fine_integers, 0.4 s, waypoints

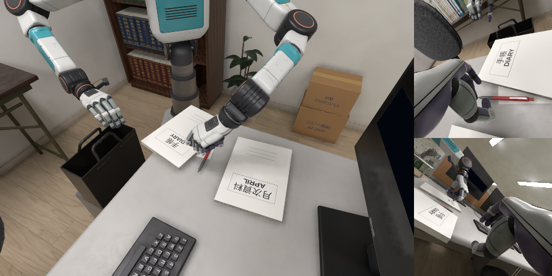R 343 -292 795, 58 32 -75, 65 36 67, 45, tips 15 18 122, 21 77 123, 4 78 123, -13 78 120, -28 80 107. L 507 -54 759, -7 0 -100, 15 99 -1, 17, tips 17 -23 105, 17 -73 106, 7 -36 87, -9 -31 78, -18 -32 71. Camera 947 -186 1273, -67 21 -71, 31 95 -2
34269,-29229,79545,13449,22683,8653,4457,1484,1796,12175,2092,7728,12290,399,7777,12271,-1252,7796,11957,-2796,7981,10684,50743,-5364,75889,-2339,-30647,93,1681,1662,-2302,10491,1669,-7335,10586,651,-3632,8679,-850,-3117,7849,-1843,-3222,7065

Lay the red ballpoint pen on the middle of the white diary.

34263,-29225,79459,13451,22690,8646,4453,1467,1786,12160,2090,7746,12290,402,7795,12275,-1254,7778,11956,-2790,7983,10713,51721,-6246,75420,-6389,-30377,27,673,1755,-3142,10189,1826,-6286,10165,656,-3586,8401,-848,-3072,7572,-1721,-3216,6890
